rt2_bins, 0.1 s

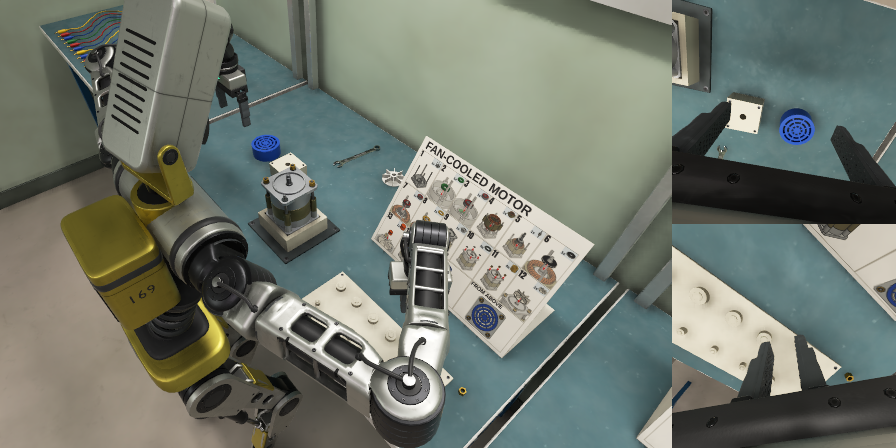R 347 -341 100, 0 1 -100, 77 -64 0, 24. L 352 334 226, 0 -1 -100, 0 100 -1, 110. Base. Camera -79 -614 863, 43 53 -73, 77 -64 0

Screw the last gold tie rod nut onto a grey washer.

0 127 108 121 127 127 147 199 128 128 128 128 128 128 0 128 128 128
